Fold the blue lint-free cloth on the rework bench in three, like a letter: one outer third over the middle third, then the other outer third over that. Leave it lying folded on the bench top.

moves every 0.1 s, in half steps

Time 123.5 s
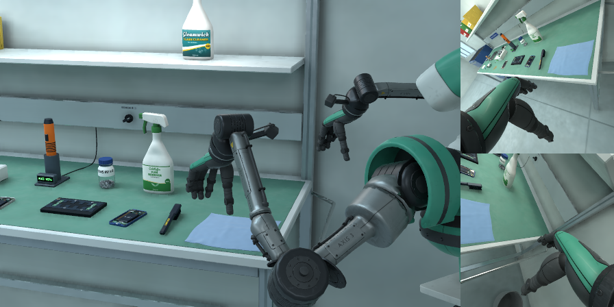C516 R572613655499600500452500588096t515488623i521606624m504606625r487607622l472604602e670572645 L493614561500600501548500412096t515512623i521394624m504394625r487393622l472396602e529623483

hold
R500498500 L500502500
R500496500e498504501 L500506500e498516510
Re500508503 L500514500e497528515
Re498514504 L500522503e494536518
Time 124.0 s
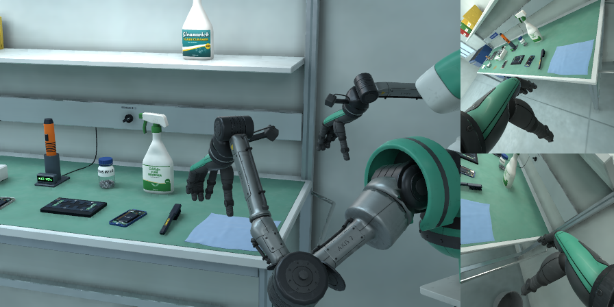C516 R572613655499600500452500588096t515488623i521606624m504606625r487607622l472604602e669573646 L493616561500600501548500412096t515512623i521394624m504394625r487393622l472396602e529626485

R500496500e497518505 L500526503e494540518
Re495524507 L500530500499500498500e495546519
Re495526507 L500534500e494550521
Re494528508 L500538500e494556521
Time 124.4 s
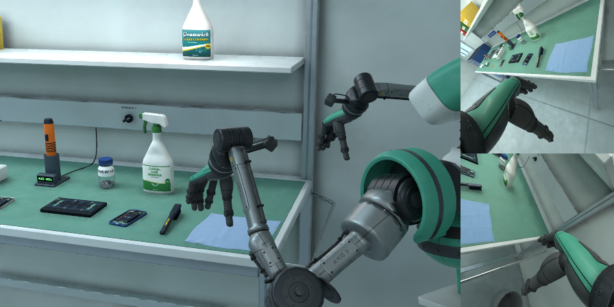C516 R572612655499600500452500588096t515488623i521606624m504606625r487607622l472604602e669578647 L493622562501600500548500412096t515512623i521394624m504394625r487393622l472396602e528635489

Re492534509 L500542500e494560521
Re491530508 L498540501e494558521
Re491530508 L500542500e494558518
Re489532509 L502542499e493558519
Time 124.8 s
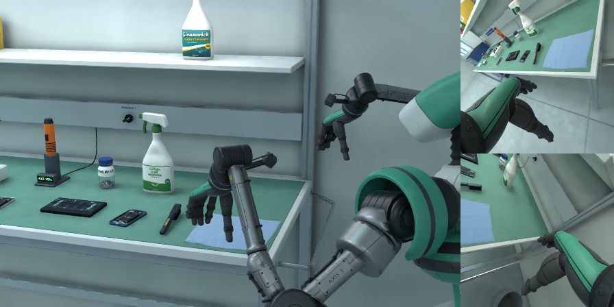C516 R572613655499600500452500588096t515488623i521606624m504606625r487607622l472604602e667584649 L492632562501600500548500412096t515512623i521394624m504394625r487393622l472396602e527648493

Re488534507 L502540499e491558521
Re488534507 L500538500e488556520
Re488532507 L500534500e488550520
R500500500e490528506 L502528499e490544519
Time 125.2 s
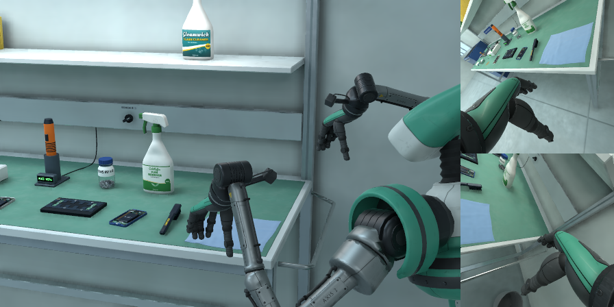C516 R572613655499600500452500588096t515488623i521606624m504606625r487607622l472604602e664592651 L493640562501600500548500412096t515512623i521394624m504394625r487393622l472396602e525660497

Re491522505 L502522499e492536515
R502502499e493518504 L502518499500500500500e495530512
Re494512502 L502512499e496522511
R500502500 Le496514508
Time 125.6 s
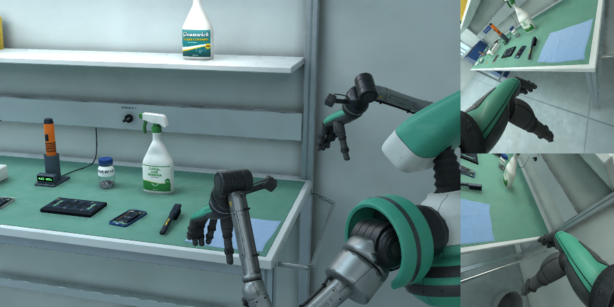C516 R572613655499600500452500588096t515488623i521606624m504606625r487607622l472604602e663595651 L493644562500600500548500412096t515512623i521394624m504394625r487393622l472396602e524666500

R500502500 L502502499500500500500
hold
hold
E501491
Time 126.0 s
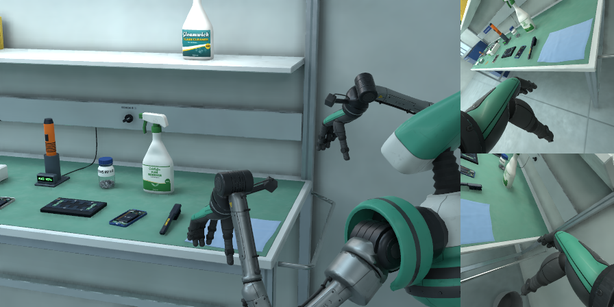C516 R572613655499600500452500588096t515488623i521606624m504606625r487607622l472604602e662596651 L493644561500600501548500412096t515512623i521394624m504394625r487393622l472396602e523667501

E503467
E505436
L500500500 E507411
E508406
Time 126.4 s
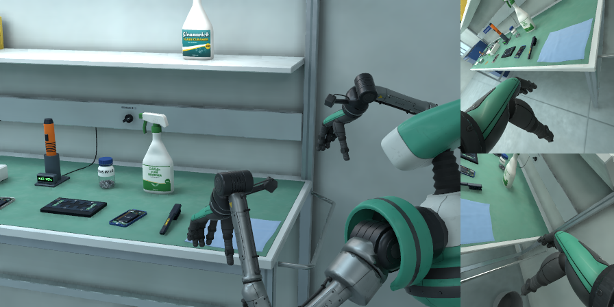C516 R572613655499600500452500588096t515488623i521606624m504606625r487607622l472604602e662596651 L493644561500600500548500412096t515512623i521394624m504394625r487393622l472396602e523667501

E507424
hold
hold
hold
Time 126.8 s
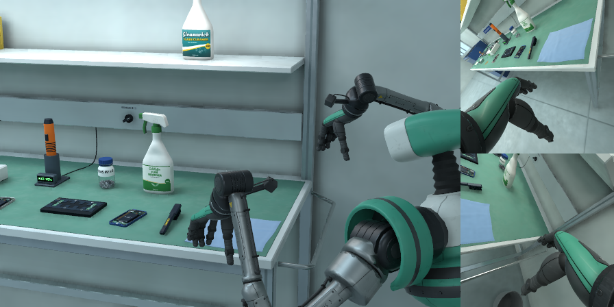C516 R572613655499600500452500588096t515488623i521606624m504606625r487607622l472604602e662596651 L493644561500600500548500412096t515512623i521394624m504394625r487393622l472396602e523667501

hold
hold
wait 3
Li498500500m500512501r500507501l500501500
Li496500500m500543488r500533498l502518507
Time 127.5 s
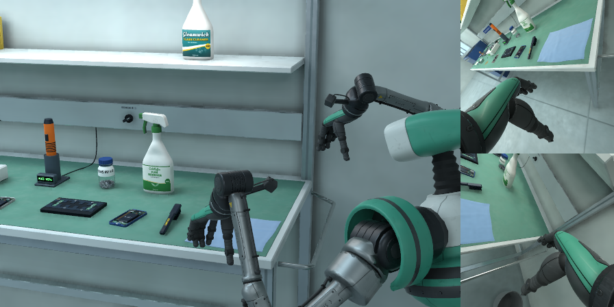C516 R572613655499600500452500588096t515488623i521606624m504606625r487607622l472604602e662596651 L493644561500600500548500412096t515512623i520394624m504401626r488398622l472397603e523667501

Li495500500m501559464r502561474l505549500
Lm502544454r502555453l507563475
Li498500500m502520465r504531452l505544455
Lr502506471l503516461
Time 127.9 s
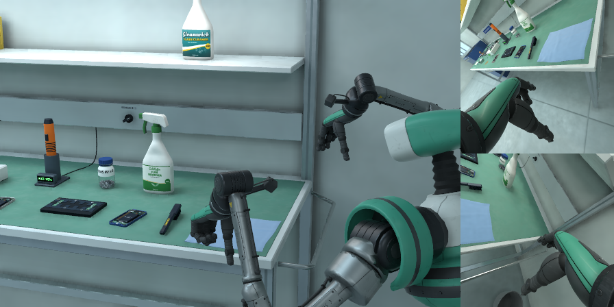C516 R572613655499600500452500588096t515488623i521606624m504606625r487607622l472604602e662596651 L493644561500600500548500412072t515512623i516395624m506455580r490460575l478462573e523667501

Lm500502493r500501488l501501482
Lr500500494l501500493
Rm500499500 Lm500500497l501500495
Ri498500500m500488501r500494501l500499500 Ll500499497
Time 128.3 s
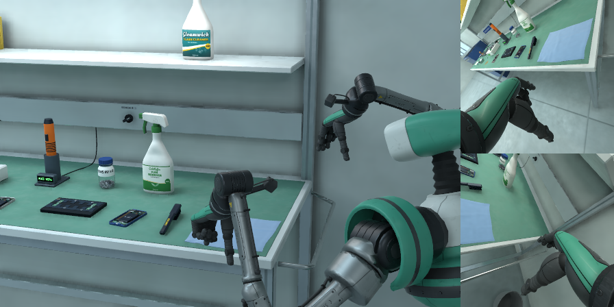C516 R572613655499600500452500588096t515488623i521606624m504606625r487607622l472604602e662596651 L493644561500600500548500412072t515512623i516394624m506456575r490460566l479461560e523667501

Ri496500500m500457488r500467498l502482507
Ri495500500m502442464r502438474l505451500
Rm502456454r502444453l507437475
Ri498500500m502480465r503469452l505456455
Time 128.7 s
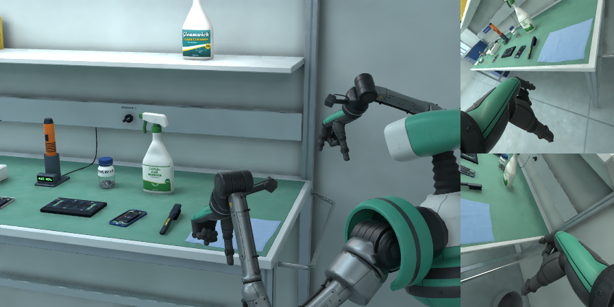C516 R572613655499600500452500588072t515488623i516604624m506546586r490542587l477544592e662596651 L493644561500600500548500412072t515512623i516394624m506456575r490460566l478461560e523667501

Rl503484458
Rm500498493l500499479
Rl501500496
R499500498m500500497r501500498l501500498
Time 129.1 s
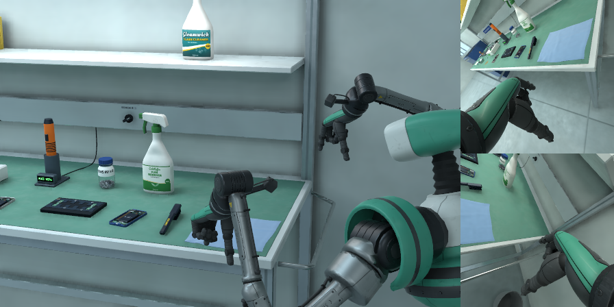C516 R572613655499600500452500588072t515488623i516605624m506544575r490540570l479538562e662596651 L493644561500600500548500412072t515512623i516394624m506456575r490460566l478461560e523667501

R495502494497500502500
R489508486491498505500r500500498
R479516473483496508500r500500498e497506502
R469522460475494510500e492510503
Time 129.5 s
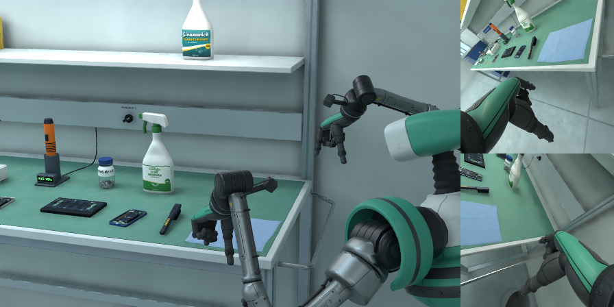C516 R568615651495600492450505586072t515488623i516606624m506544575r490540568l479539560e662597652 L493644561500600500548500412072t515512623i516394624m506456575r490460566l478461560e523667501

R462524448467494513500r500500498e491514505
R454526434458494517500e488514504
R449524421449494519500r500501499e486520505
R446518408439496519500e483528508
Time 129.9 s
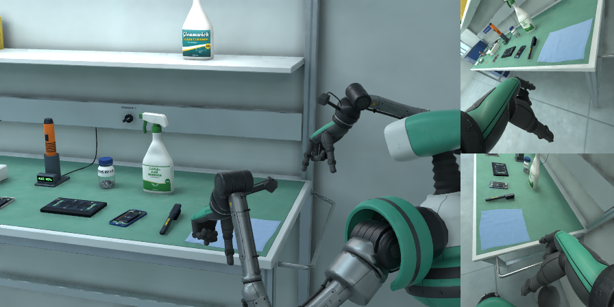C516 R558620635484591461444525579072t515488623i516606624m506544575r490540566l479539560e659599653 L493644561500600500548500412072t515512623i516394624m506456575r490460566l478461560e523667501

R446510398429500519500e477534510
R446494388419504520500e479528506
R448480386407508517500e481536507
R447460392396512512500e478542507
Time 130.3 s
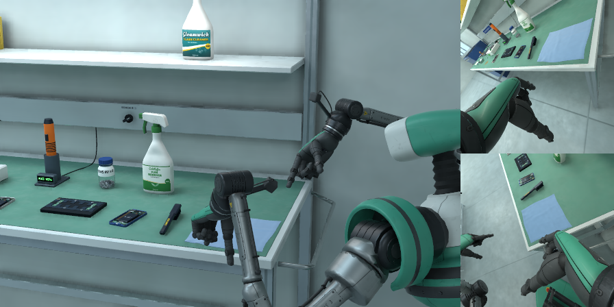C516 R546617611472550418441558556072t515488623i515606624m506544575r490540566l479539560e654606654 L493644561500600500548500412072t515512623i516394624m506456575r490460566l478461560e523667501

R447440405386518507500e474544505
R447424425380522499500e474544502
R445414452371526491500e474552502
R441414485364528481500e473556501
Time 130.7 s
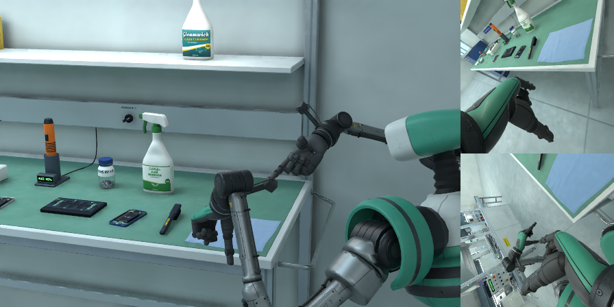C516 R533598597457472414447585500072t515488623i515606624m506544575r490540566l479539560e648615655 L493644561500600500548500412072t515512623i516394624m506456575r490460566l478461560e523667501

R434424523357530472500e474560500
R429442552356530464500e474558495
R432464563360528459500e474550492
R438484548371526458500e473534488
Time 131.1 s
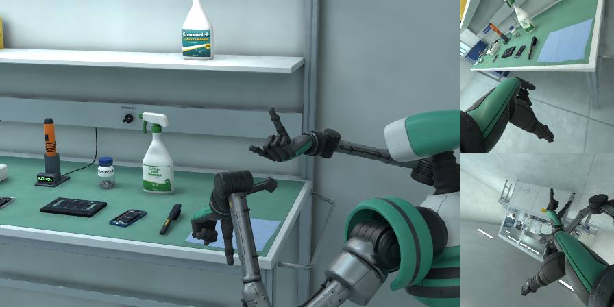C516 R518585610432429482458559431072t515488623i515606624m506544575r490540566l479539560e642625654 L493644561500600500548500412072t515512623i516394624m506456575r490460566l478461560e523667501

R446508529386526454500
R453536511398524450500
R462568499405524442500e471506482
R473598485411524434500e471506482
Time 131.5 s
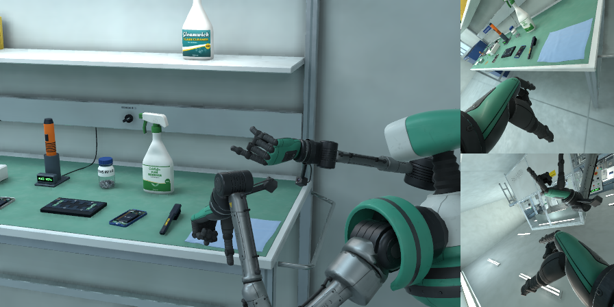C516 R508596615413466537456514411072t515488623i515606624m506544575r490540566l479539560e637627651 L493644561500600500548500412072t515512623i516394624m506456575r490460566l478461560e523667501

R488622471420524426500e473502481
R499630473433524423500e473496481
R499614496452524428500e474488480
R491588525470522438500e473480478
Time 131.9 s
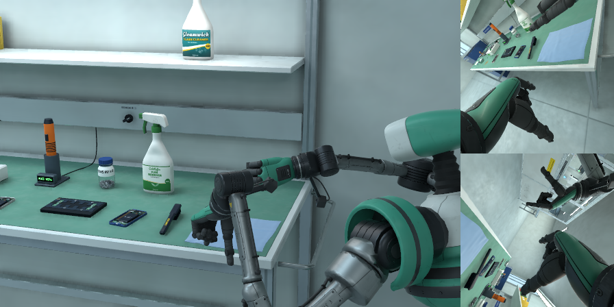C516 R507624613421530554444500417072t515488623i515606624m506544575r490540566l479539560e631627647 L493644561500600500548500412072t515512623i516394624m506456575r490460566l478461560e523667501

R488562537478516446500
R493550533482510451500
R500542523481504456500
R506534511481500459500e484480479
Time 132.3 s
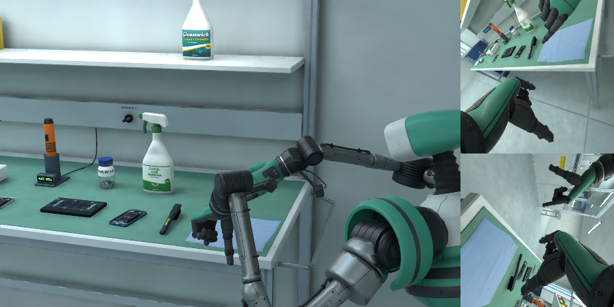C516 R507636619440561551441508420072t515488623i515606624m506544575r490540566l479539560e626622642 L493644561500600500548500412072t515512623i516394624m506456575r490460566l478461560e523667501

R511524501479496463500e481476479
R514514495479494466500e484478479
R514510489480492470500e484484479
R515504486480492475500e485486481
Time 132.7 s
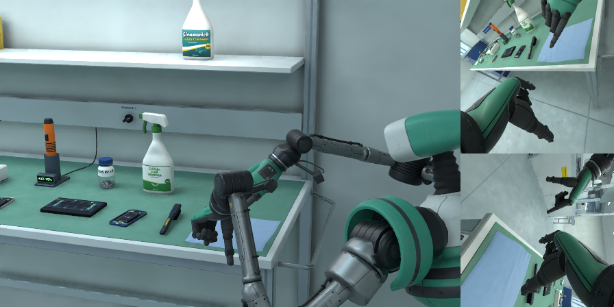C516 R510640617454580538447509416072t515488623i515606624m506544575r490540566l479539560e622618638 L493644561500600500548500412072t515512623i516394624m506456575r490460566l478461560e523667501

R512498483480490480500e489486483
R512496483482490483500e491490485
R511494484485492487500e492490486
R509492485487492490500e494494489
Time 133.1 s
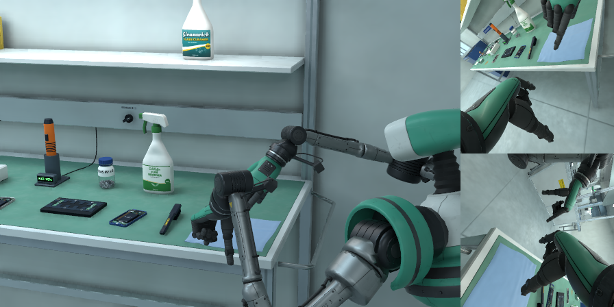C516 R513639613461589524453504412072t515488623i515606624m506544575r490540566l479539560e620616635 L493644561500600500548500412072t515512623i516394624m506456575r490460566l478461560e524667501

R507492489489494493500e494494492
R504494492491496495500e494496492
R504496495495496496500e495494494
hold
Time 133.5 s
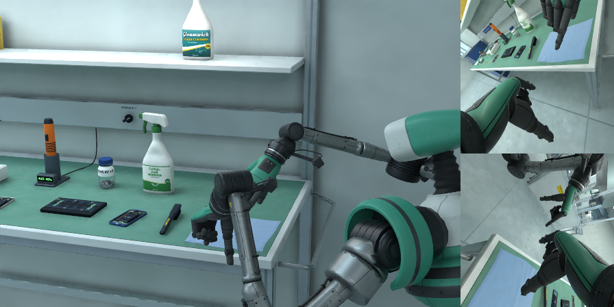C516 R514638611463591518456500410072t515488623i515606624m506544575r490540566l479539560e619615633 L493644561500600500548500412072t515512623i516394624m506456575r490460566l478461560e523667501

R502498499
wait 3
R500500500t500503501i500498501 L498498504500502500500t500497501i500502501
R500502500t500508501i500492501 L497498510500504500500t500492501i500508501e498488491
R500506500t500511501i500489501e504494502 L494496522501508502500t500489501i500511501e497476482
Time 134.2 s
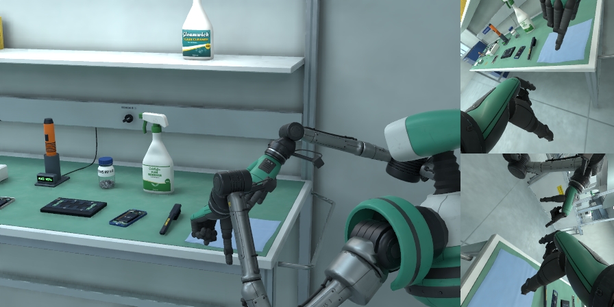C516 R513638611463591518456500410067t515491624i516602625m506544575r490540566l479539560e619615633 L492644562501600500547500412067t515509624i516398625m506456575r490460566l478461560e523666500

R502508499t500512500i500488500e505492504 L492494532501512502500t500488500i500512500e491466479
R503510500t500510498i500487492e506494505 L489494544500516500500t500490498i500513492e485456484
R500512500t500511492i500486485e504496505 L484494555500518500500t500489492i500514485e479454496
R500514500t500513483i500488484e505496504 L483494563503522500500t500487483i500512484e475454504
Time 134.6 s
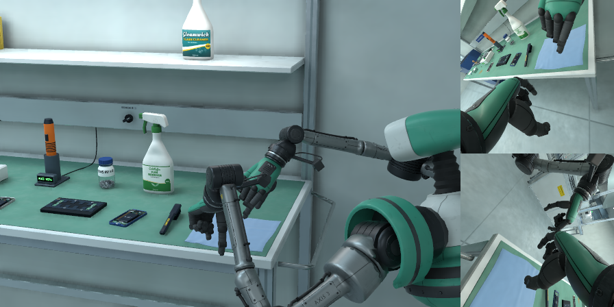C516 R514641611463591518456501410042t515506622i516583618m506544575r490540566l479539560e620613634 L490643571500600500537500407042t515494622i516417618m506456575r490460566l478461560e520657497

R502518499497500500500i501490490e505502506 L483496569504526502500i501510490
R501518502t500509489i500497496e504498505 L479496571504526502500t500491489i500503496
R500516500t500503496i500497499e505498504 L479498571503526500500t500497496i500503499
R500516500t501504499i501497500e501498502 L481500570503526500500t501496499i501503500
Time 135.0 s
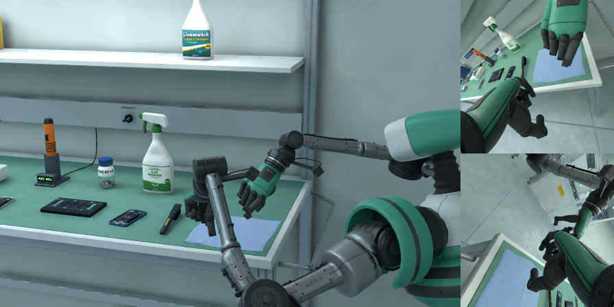C516 R514644611463591517456500410026t516518606i516575608m506544575r490540566l479539560e621613635 L487642586500600501519501402026t516482606i516425608m506456575r490460566l478461560e514645500

R502516499t500501500i500499500e502500503 L479502571504526502500i500501500
R500516500t501505499i501495498m500500498r500500499l500500499 L479504571504524502500t501495499i501505498m500500498r500500499l501500498
R502518499t500501500i500499500m501500500r499500500 L481508570503524500500t500499500i500501500m500500499r500500501l501500499
R500518500t500501500i500498500 L481510570503526500500t500499500i500502500r500500501
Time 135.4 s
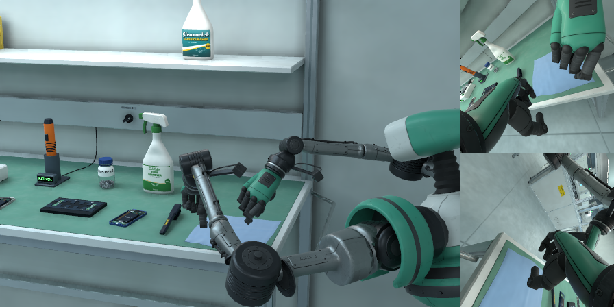C516 R514648611464591517456500410021t516521606i517571607m506544574r490540566l479539559e621614636 L483643601501600502501502400020t517478606i517429607m506456573r490460565l479461559e510628505

R500516500t500506499i501494499m500500498r500500498l500501498 L481514570504526502500t500494499i501506499m500500498r500500498l500500498
R500516500t500501500i500500501m499500500r501500500l500500501 L481518567504524502500t500499500i500500501m500500501r500500499l500500501
R502516499l500500501 L480524563503524500500r500500501l500500501
R502514499i499504501r500500501 L483528553503522500500i499496501r500500502
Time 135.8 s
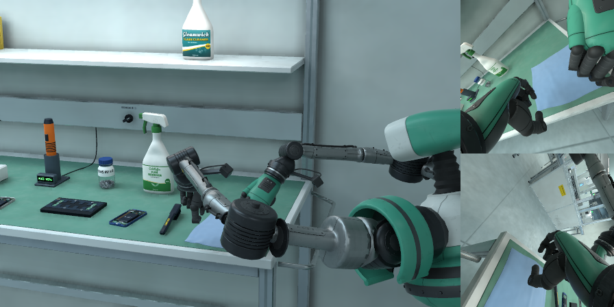C516 R514652611463591517456500410018t516523606i517570608m506544574r491540566l479539559e621615636 L480647615501600503483503402018t517477606i517430608m506456574r490460565l479461559e509611517

R500512500m500500501 L487532543503520500500r500500501
R500510500 L494530528503516500500
R502506499 L497526515503512500500
R502504499 L499518506
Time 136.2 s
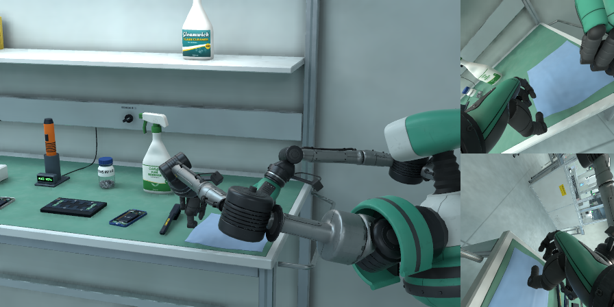C516 R514654611464592517456500410020t516522606i517572608m506544574r490540566l479539560e621617637 L478653622502600504471504404020t517478606i517429608m506456574r490460566l479461560e507608525

L500512503501504502500
hold
hold
hold
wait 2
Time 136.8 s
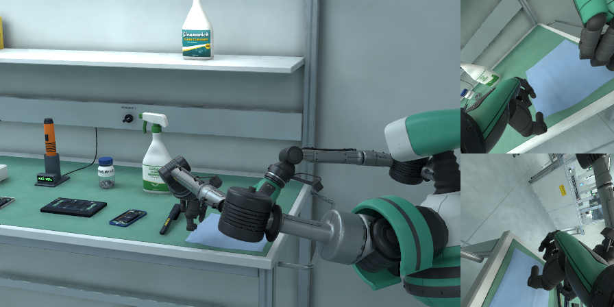C516 R514654611463591517456500410020t516522606i517572608m506544574r490540566l479539560e621617637 L478655623501600504469504405020t517478606i517428608m506456574r490460566l479461560e507609526

hold
L502498499
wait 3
R499516498 L494512499
R495532496 L490526500
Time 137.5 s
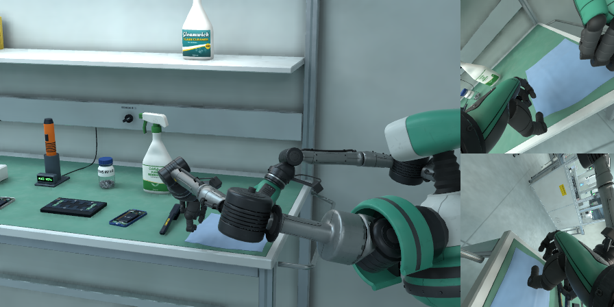C516 R513656611463591517456499410020t516522606i517572608m506544574r490540566l479539560e621617637 L477656623501600504469505405020t517478606i517428608m506456574r490460566l479461560e507609526

R495544496e497514500 L492540499
R497546500 L494542499
R500540500 L499538498
R500532500 L500528500
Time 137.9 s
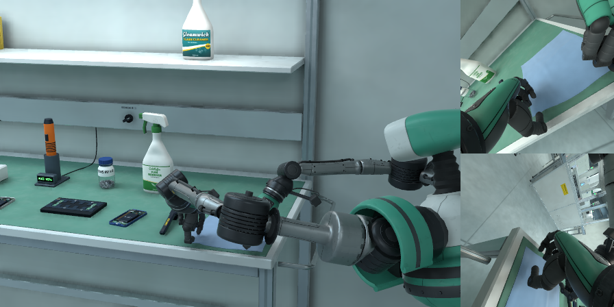C516 R513665611463591517456499410020t516522606i517572608m506544574r490540566l479539560e621621637 L476664623501600504469504405020t517478606i517428608m506456574r490460566l479461560e506612527

R500522500 L502518499
R502514499 L500512500
R502506499
hold
hold
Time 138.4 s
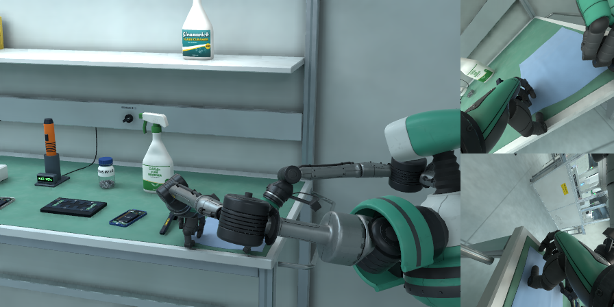C516 R513667611463591517456499410020t516522606i517571607m506544574r490540566l479539560e621623637 L476667623501600504469504405020t517478606i517429608m506456574r490460566l479461560e506612527

hold
Rt501500500 L500506500
L500510500t500500501
hold
Rt501500501
hold
Ri500500501
hold
L500506500
Rt501501500 L500504500
Lt501500502
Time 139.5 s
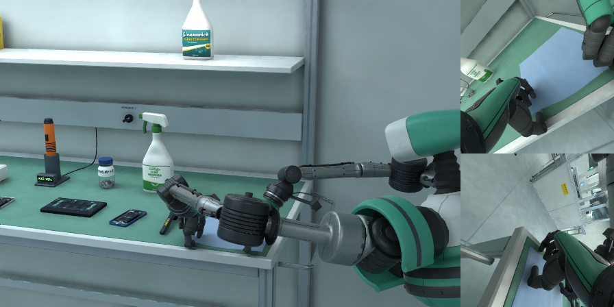C516 R513667611463591517456499410020t516522607i517571608m506544574r490540566l479539560e621623637 L476666623501600504469504405020t516478606i517429608m506456574r490460566l479461560e506612527

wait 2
Rt501505500i500495500 Lt501495500i501505500
Ri501495500
Li501505500
Ri501495500 Li500505500
